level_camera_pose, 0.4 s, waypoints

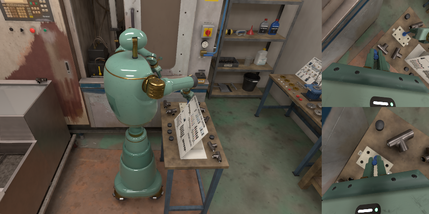R 289 1020 1467, 28 91 32, 76 0 -65, 11. L 18 837 1558, 36 91 23, 55 0 -84, 10. Base. Camera 1991, 2 61 80, 100 -3 0
R572755617528591532576500435011 L505709640536591523555500416010 B500500500

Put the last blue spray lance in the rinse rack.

R570742614528591531575500434000 L505709640535591523554500416000 B500500499
